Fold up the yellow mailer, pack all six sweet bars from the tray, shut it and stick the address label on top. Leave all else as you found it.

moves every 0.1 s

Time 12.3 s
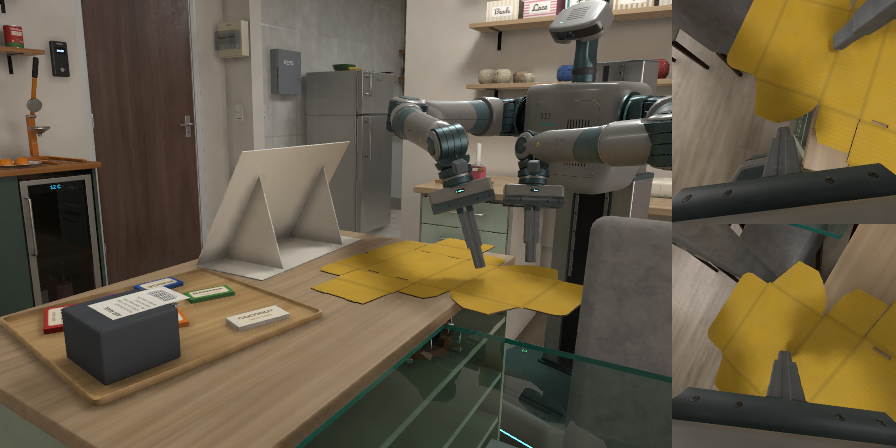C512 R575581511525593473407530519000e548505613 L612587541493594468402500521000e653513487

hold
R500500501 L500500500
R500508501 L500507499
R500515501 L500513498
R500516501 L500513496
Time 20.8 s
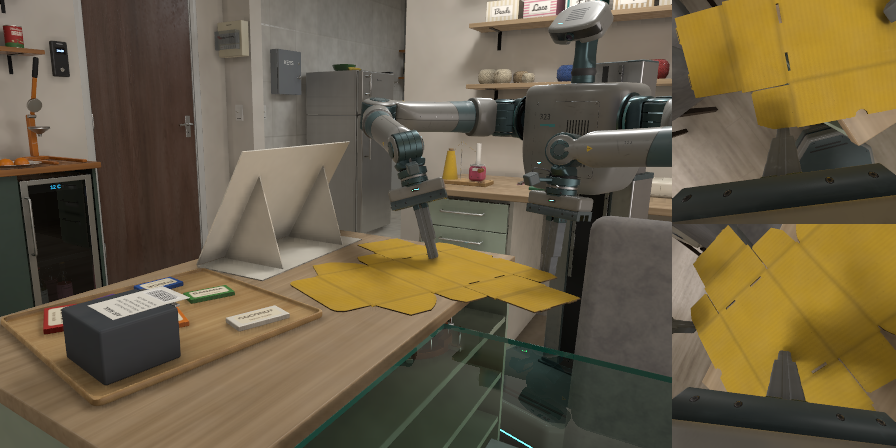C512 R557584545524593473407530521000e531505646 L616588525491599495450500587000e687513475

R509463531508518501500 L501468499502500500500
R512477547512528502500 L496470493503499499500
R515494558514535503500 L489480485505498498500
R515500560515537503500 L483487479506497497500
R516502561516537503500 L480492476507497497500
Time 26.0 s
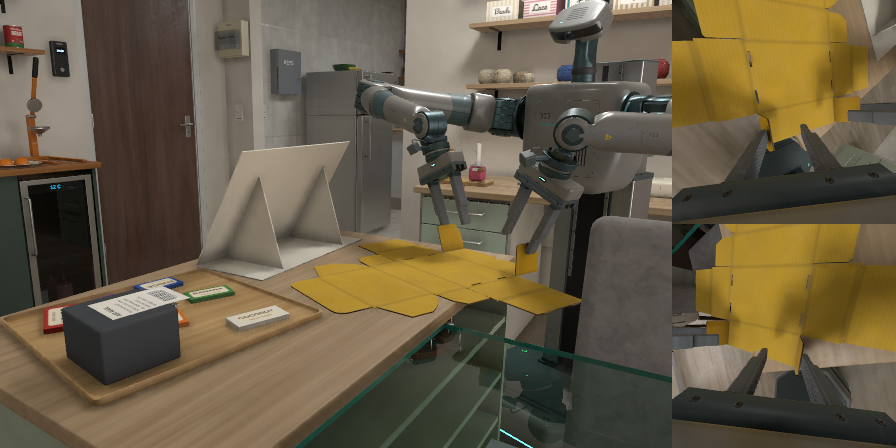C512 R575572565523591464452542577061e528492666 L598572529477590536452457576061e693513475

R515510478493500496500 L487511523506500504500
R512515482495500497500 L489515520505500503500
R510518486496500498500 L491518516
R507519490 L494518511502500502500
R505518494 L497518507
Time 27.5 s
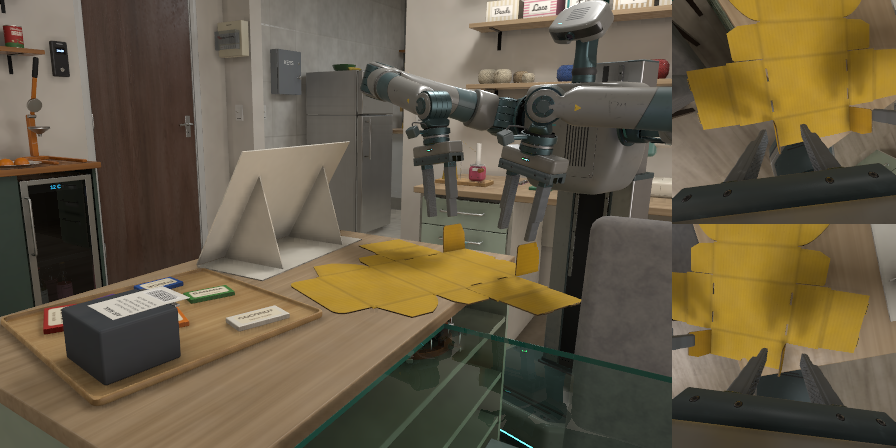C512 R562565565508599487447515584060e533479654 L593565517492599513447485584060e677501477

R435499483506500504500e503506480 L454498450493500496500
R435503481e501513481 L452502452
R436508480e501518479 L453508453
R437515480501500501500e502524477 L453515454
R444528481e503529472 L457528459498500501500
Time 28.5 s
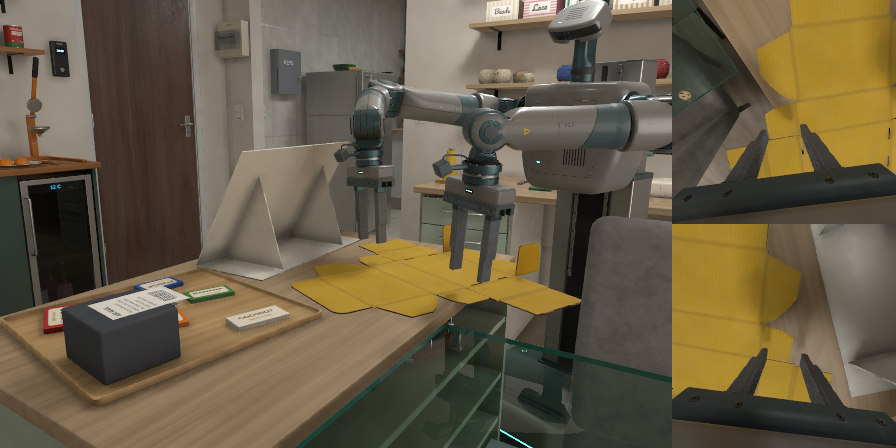C512 R522577551505600494447508584060e534493639 L563577486496600507447492584060e651507488

hold
hold
hold
L500499501
R501500501 L500499501
hold
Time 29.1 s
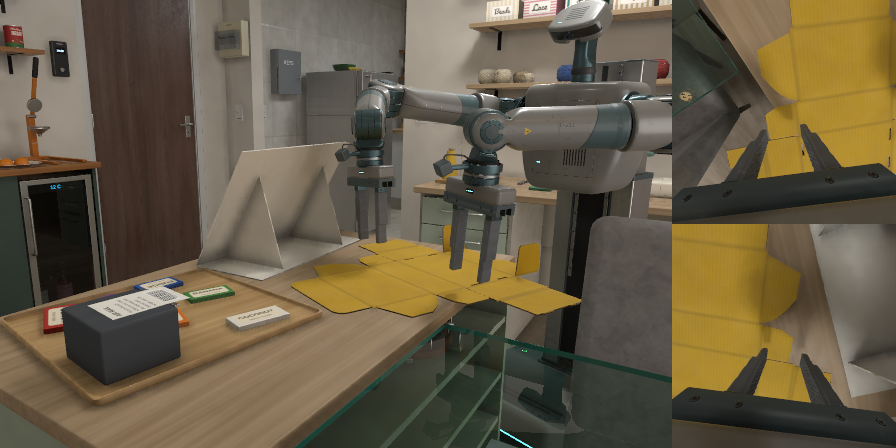C512 R522577551504600493447508584060e534493639 L563577486495600507447492584060e651507488

R500500501
hold
hold
hold
R502512496 L501512496502500501500
R503524492 L502525493504500502500
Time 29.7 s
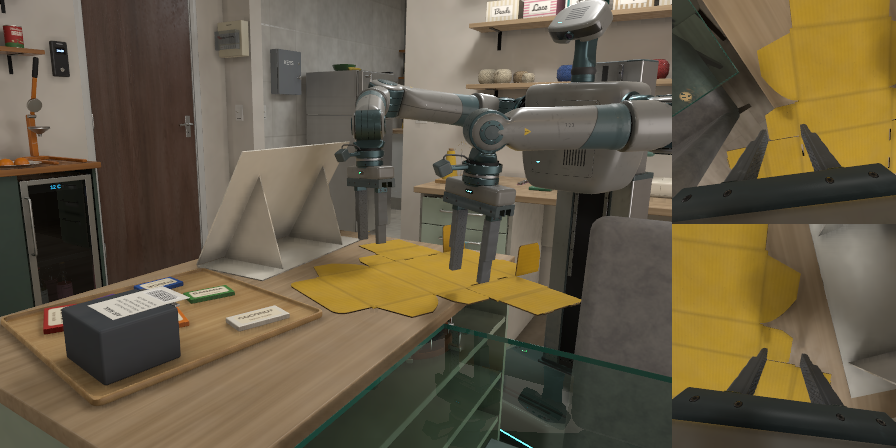C512 R521578551504600493447508584060e534494638 L562578486495600507447491584060e651507488

R503530491 L502531493505500503500
R502525494 L501526497505500503500
R503515497 L499514502
R503506498 L498505505
R504502496 L497499508500500501500
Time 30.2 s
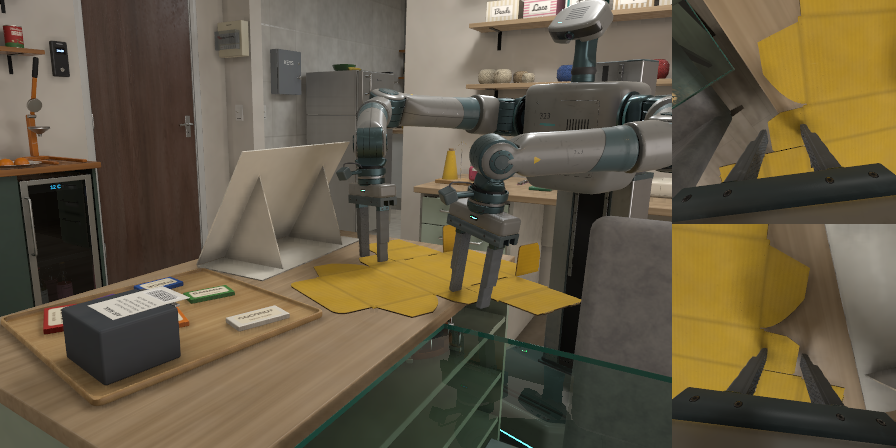C512 R522587548504600494447507584061e535500635 L562588484492599513447485584060e652514488

R506501494500500500500 L497499508
R506500494 L497499506
R505498495 L498498503
R504493497 L499494502
R504488497e502493497 L500489504
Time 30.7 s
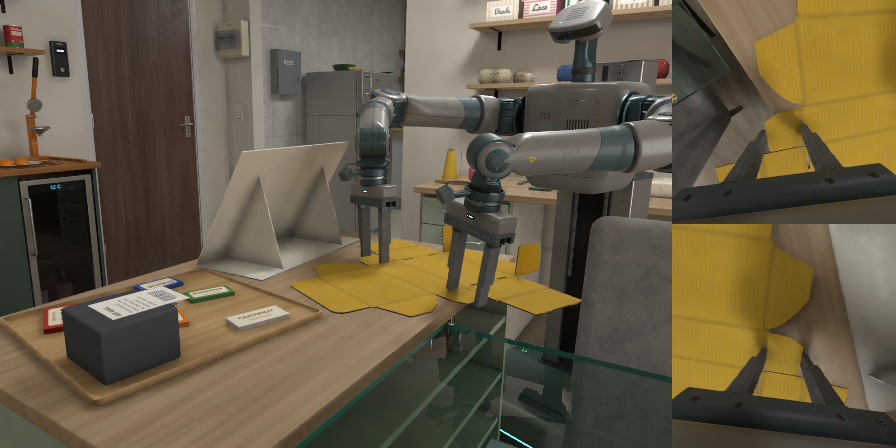C512 R523587547503600495447506584062e536500633 L562588486492599513447485584062e652514488

R504482497e502492495 L499483506
R505481496e503491495 L498481506
R501487501e500498500 L501487500
R498497507e497503505 L504498494
R496510510e496510506 L506510491
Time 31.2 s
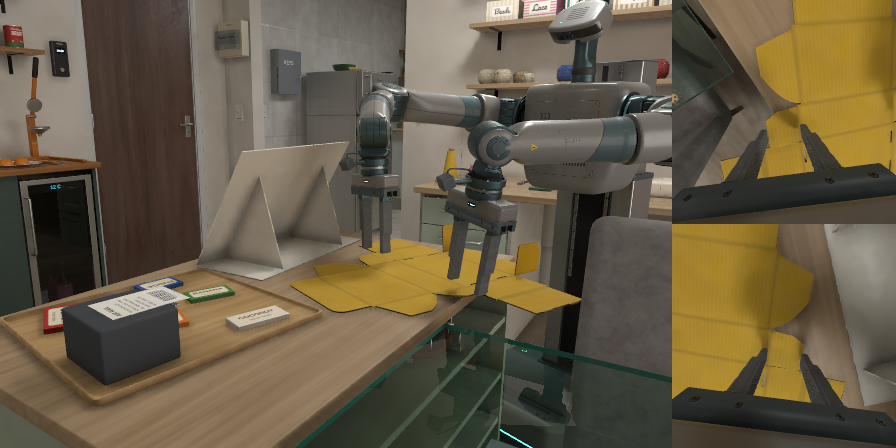C512 R523582547503600494447507584060e536496633 L562583485492599513447485584060e652512487

R496517508e498512503 L505518493
R499515503 L502515500e497508502
R502507498 L499508504
R504500495 L496499508
R506497494 L496495510
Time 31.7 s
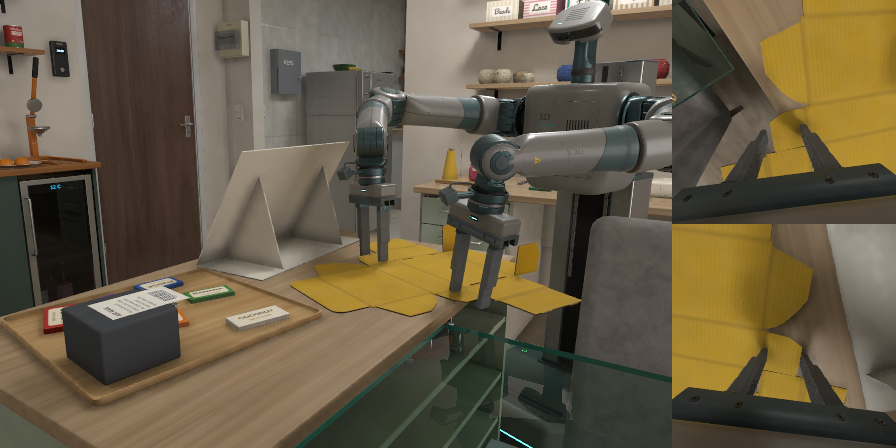C512 R523587548504600494447507584060e536499634 L562588485492599513447484584060e653514487

R504491495497500498500 L497488508499500500500
R503485496493500496500 L498481505
R505477495489500493500 L497474507504500502500
R507472492486500492500 L495471511509500505500
R510472488485500491500 L492472515514500508500
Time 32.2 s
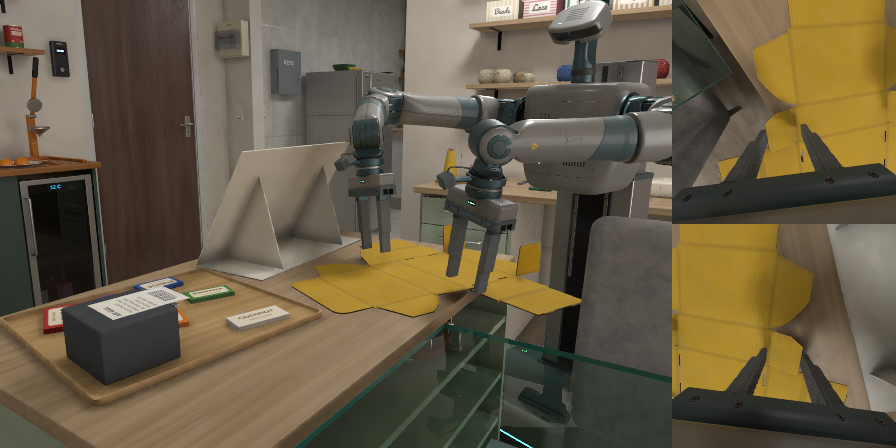C512 R524581546510598484448518583062e534498639 L561580487490598516447481583062e653511487

R512474483485500491500 L490475519515500509500
R515480479486500491500 L488480521514500509500
R515484476488500492500 L487485524512500507500
R516492475490500494500e500512495 L486492526510500506500e494506503
R516497475491500495500e502512489 L485498527508500505500
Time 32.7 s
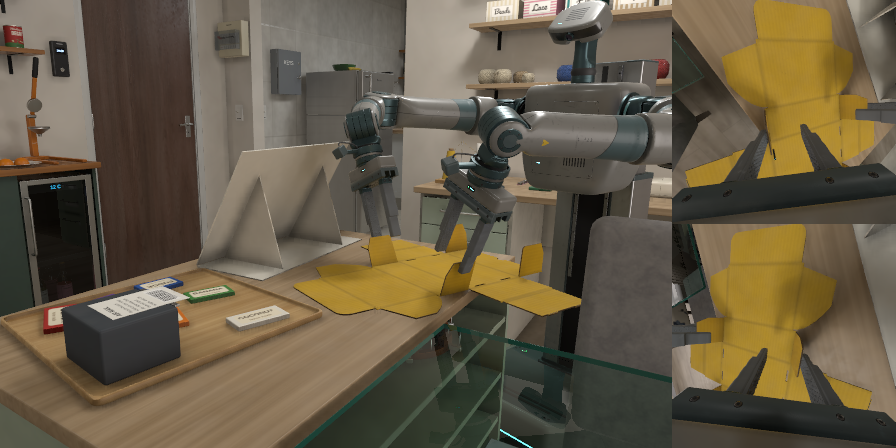C512 R529573538521592468451538578061e532501643 L556572495479592533451461578061e654513486

R516505477492500496500e503514489 L486505526507500505500
R515511479494500496500e504517488 L487511523506500504500
R513516482495500497500 L489516520505500503500
R510517485496500498500 L491516515503500502500
R507519490 L494518512
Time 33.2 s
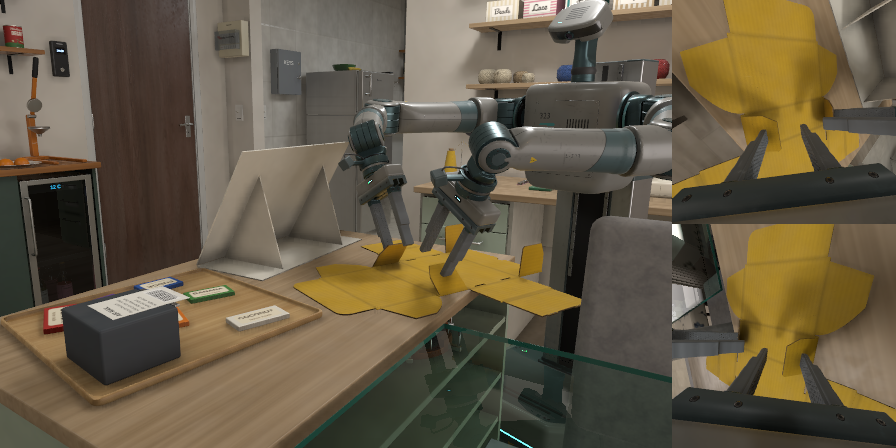C512 R535576528526587459453548574060e533507639 L550576504474587541453451574060e652518488

R505517494 L497517508
R503512498 L499512504
R501505501 L501505502
R498491506503500502500 L503492497497500498500
R494478513507500504500 L507479490494500496500
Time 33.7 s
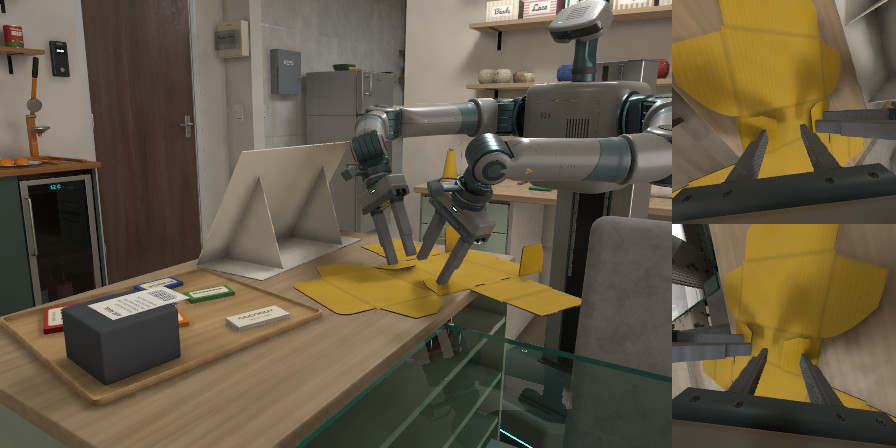C512 R536581526526587458453550573060e534509638 L549581506473587541454451574060e651520489

R486464524512500507500e503461495 L515465478488500493500
R483457533516499510500e505454494 L524460470484500491500e498459499
R490457533517492515500e508454488 L534467479482500489500e506462494
R502462525516483518500e512459485 L542480493482500490500e515470492
R514475514507472517500e508473490 L546494509484499493500e524483487
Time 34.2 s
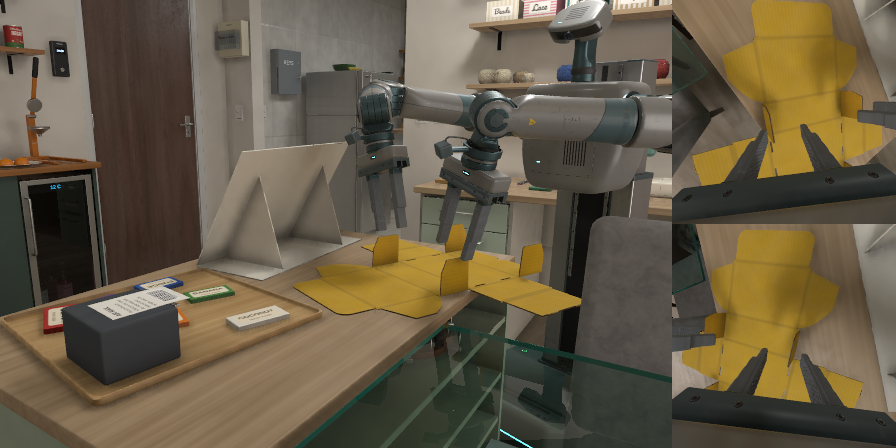C512 R532565538512597478441524577060e536491636 L559568498486597521448475582060e654506486

R522488505499464513500e502489501 L545502514486499498500e531491486
R526497501492460509500e495503511 L542507519489499503500e537497485
R528501500489458507500e493509513 L539510522490499507500
R529502500489457507500 L538512524492499509500
R529502499488457507500 L538513524493499509500
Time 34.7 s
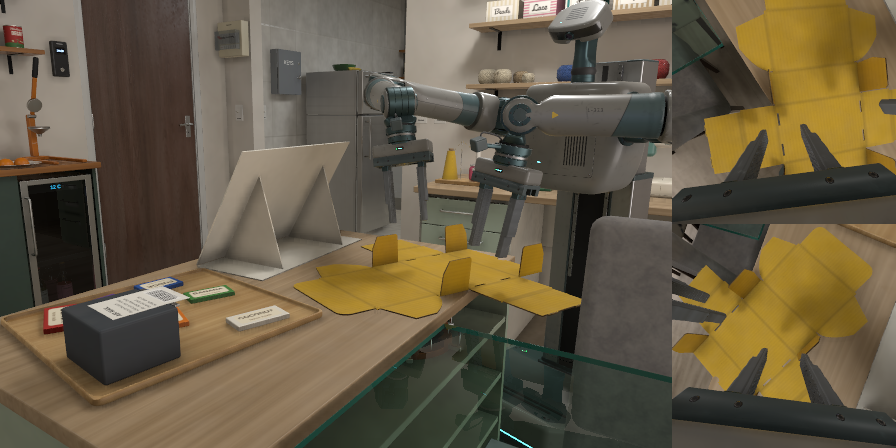C512 R542563539509596475405516528060e534489641 L577571506481598502447489584060e671503479

R529501499488458507500 L538513524493499509500
R528503500488458507500 L538514523492499509500
R529507500489458507500e495521508 L537513523492499510500
R528515500489459506500e496524505 L537513523492499510500
R522533500492468505500e498529500 L538512523493499510500
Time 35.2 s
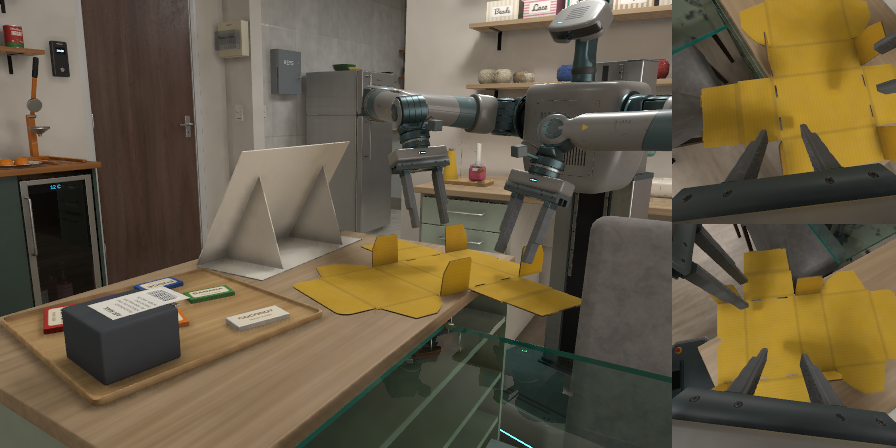C512 R555566538518593467407505464060e532497645 L594577516467594489447491584060e686508475

R515547501494479503500 L536512522493499509500
R508541501497490501500 L525508516495499506500
hold
R501505501
hold
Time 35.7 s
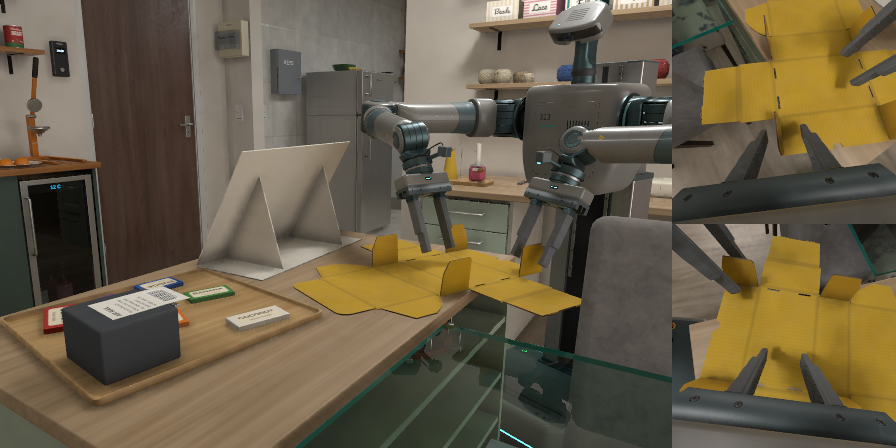C512 R558579538522591466416500446060e531506645 L603580521459589482447493584060e691513475

hold
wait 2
R500498502
L501498502
hold
hold
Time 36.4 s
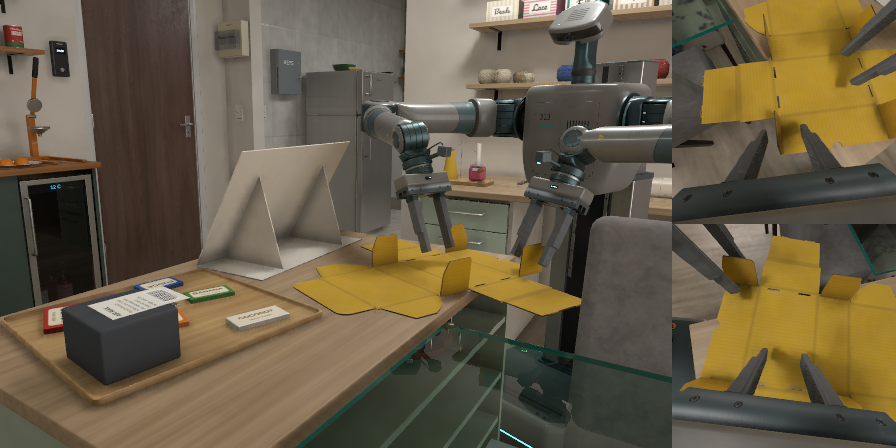C512 R558579538522591466415500447060e531506645 L603580522460590482447493584060e691513475

hold
R504507498 L503499498
R506515495 L506499495499500500500
R507515495 L506499495
Le504496499
hold
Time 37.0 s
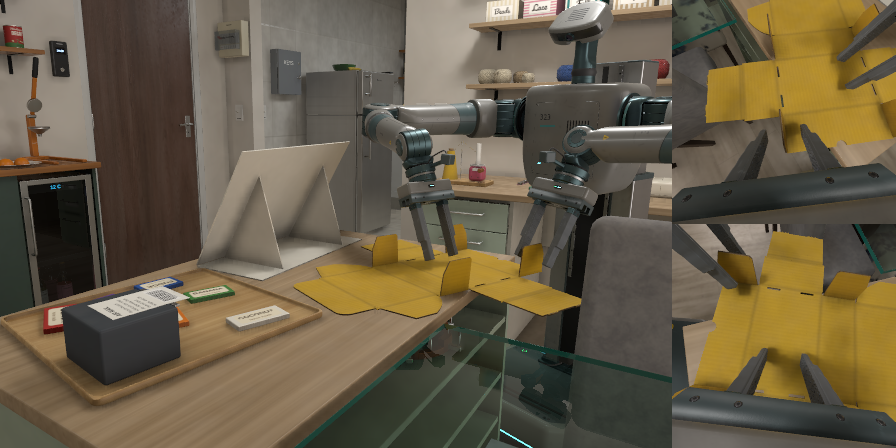C512 R560583537522591466415500447060e532509643 L605580520460590482447493584060e693512474

hold
hold
R500503501 L500499501500500500460
R500507501 L500499501500500500460
R500511501 L500499501500500500460
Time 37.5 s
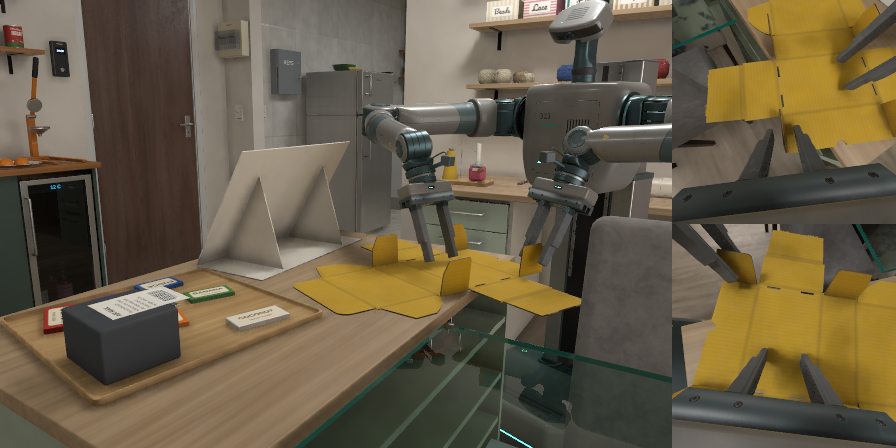C512 R560584537522591466415500447060e532510643 L605580520460590482447493584022e693511474

R500511501 L500499501500500500478
R500508501
L501499501500500499500
L499497499504500492500
L497494498509500484500
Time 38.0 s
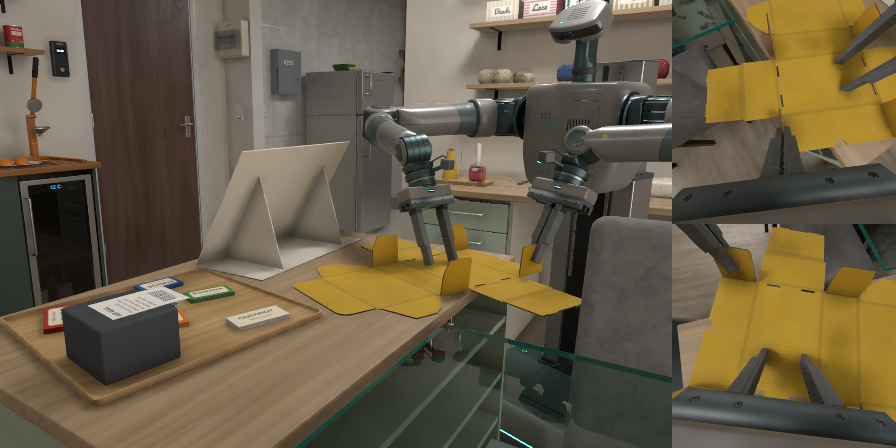C512 R560586536522591465415500447060e532511643 L605580520460590482447493585002e692511474

L493492495515499474500e471486504
Re501505497 L489490493518499468500e457489508
L487490492520499466500
R501507502 L486492492520499466500
L486494492519499467500
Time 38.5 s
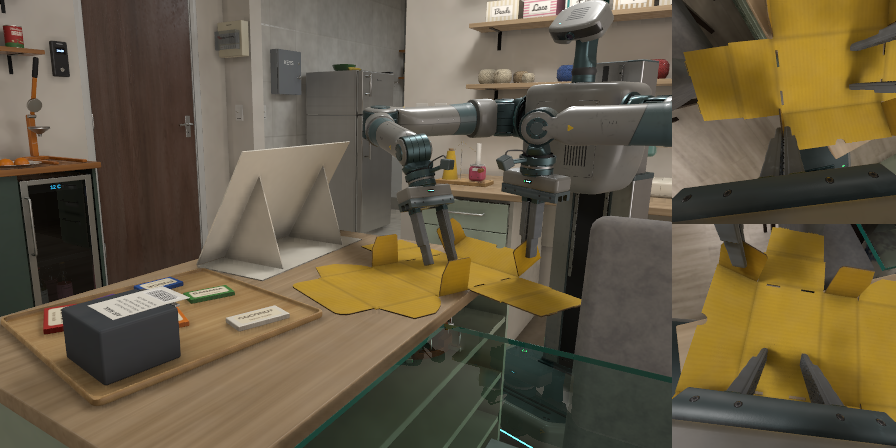C512 R560586536521591465415500447060e532511643 L601576517506599511444494583003e675506478

L486497493518499470500
L487499493516499472500
Re501505499 L488501494514500474500e439507532
L489503494513500477500e441503535
Re501502497 L490504495512500479500e440503540
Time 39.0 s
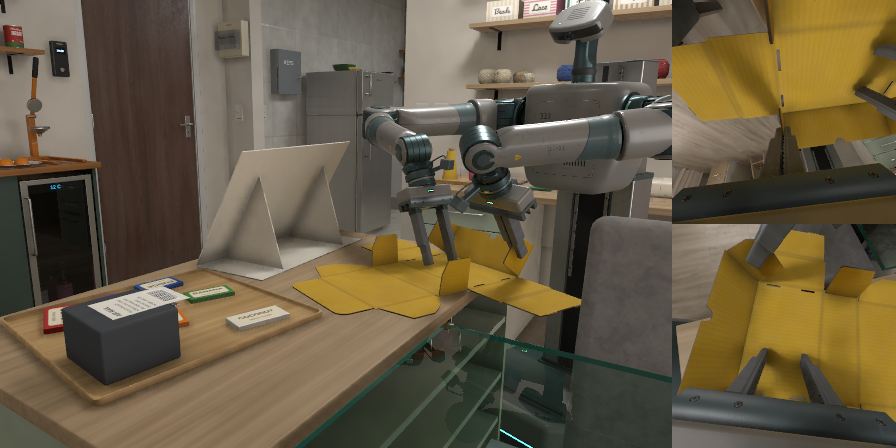C512 R560586536521591465415500447060e532511643 L596575514547580537442496582002e648509490

R504494502 L492504496508499485500e453503534
R507474502500499500500 L495504498503500492500
R512453501499499499500
R514439500497500500500 L501502500498500500500
R523445501496500502500e500469504
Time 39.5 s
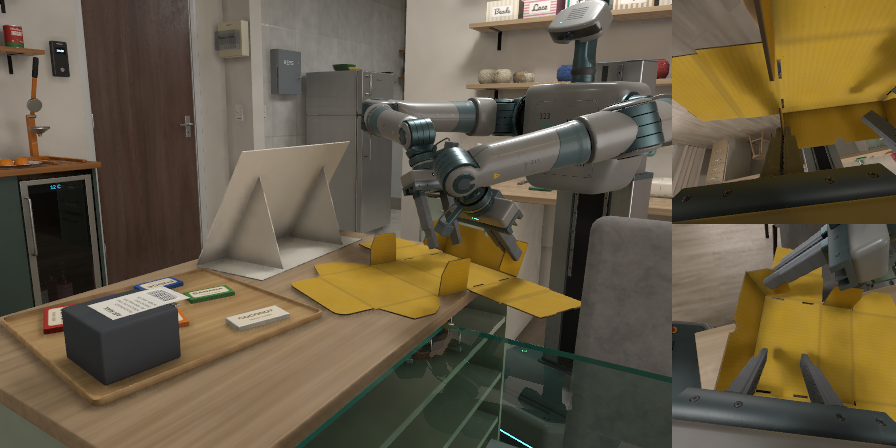C512 R563574537522591464415500447060e532504644 L593575513558569543442497581002e637509498

R532456501495500506500e502469500
R544470502493499510500e504470496
R552482502492499513500e507473488
R552495501491500514500
R548508498491500514500
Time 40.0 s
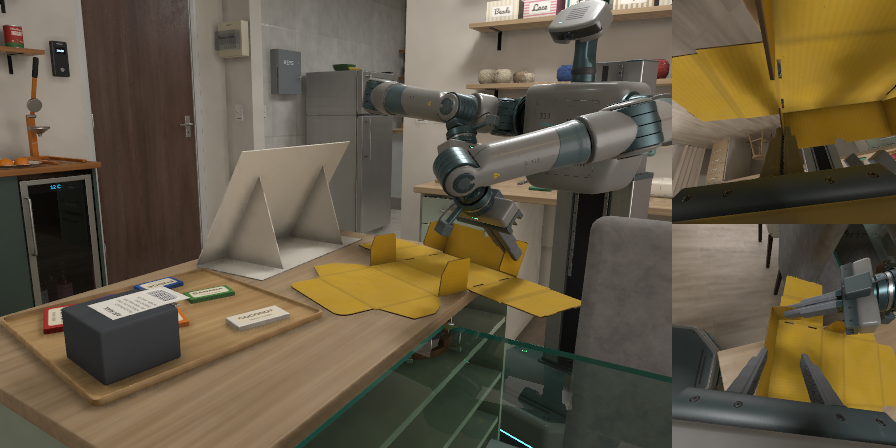C512 R581561538509589454417481448060e534490642 L593575513558569544442497581002e636509498

R536524494492500512500
R520540491494499509500
R507539492496499506500
R500525495
R500508498
